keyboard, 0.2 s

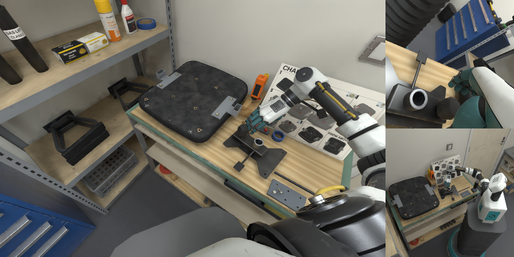R 284 524 430, -13 98 16, -89 -4 -46, 81, tips 15 -1 124, 21 94 125, 4 95 125, -12 96 122, -28 96 107. Base. Head -20 50. Camera 677, 0 78 63, 100 0 0

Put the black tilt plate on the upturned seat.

> a5 f6 s5 i2 q7
